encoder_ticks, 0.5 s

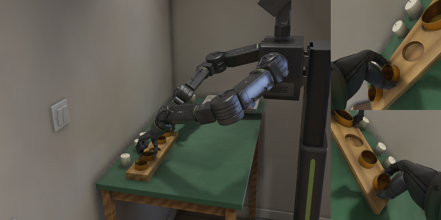R joints 78 -1 -104 73 46 -54 68, 544 145 50, 0 0 -100, 90 43 0, 43, tips 12 10 104, 20 66 105, 5 66 106, -8 36 47, -19 35 42. L joints 59 68 -80 98 42 -49 40, 544 383 48, 0 21 -98, -100 7 2, 43, tips 12 -8 105, 20 -64 105, 5 -63 105, -9 -36 47, -18 -35 43. Torso joints 785. Base. Camera -8 1644 749, 32 -88 -35, -94 -33 -5
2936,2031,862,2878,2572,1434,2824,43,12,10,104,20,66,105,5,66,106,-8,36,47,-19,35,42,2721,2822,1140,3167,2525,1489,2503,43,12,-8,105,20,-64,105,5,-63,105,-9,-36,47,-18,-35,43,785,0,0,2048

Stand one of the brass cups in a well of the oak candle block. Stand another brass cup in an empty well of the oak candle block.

2936,2033,863,2879,2573,1434,2823,61,12,0,104,20,77,105,5,78,106,-8,36,50,-19,34,45,2720,2821,1139,3167,2523,1489,2505,63,12,3,105,20,-78,105,5,-78,105,-9,-36,50,-18,-35,45,785,0,0,2048
